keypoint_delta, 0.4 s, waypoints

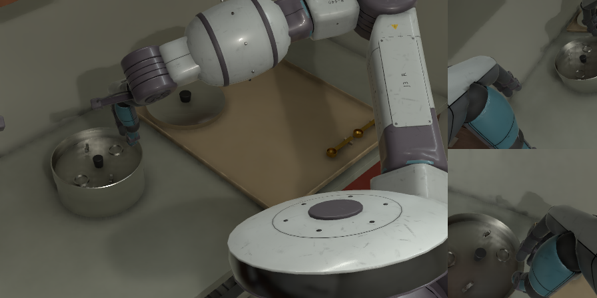R -196 902 1069, -1 100 1, -38 -1 93, 18, tips 22 40 151, 30 77 153, 6 81 154. L -421 784 822, 0 100 0, 25 0 -97, 119, tips 21 14 152, 30 -130 154, 6 -130 154. Base. Camera 1047, 0 66 75, 100 0 0

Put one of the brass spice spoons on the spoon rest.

R645509536509500492493501502t500494501i501505501m500501501 L500499500500501500500501500 B500500500
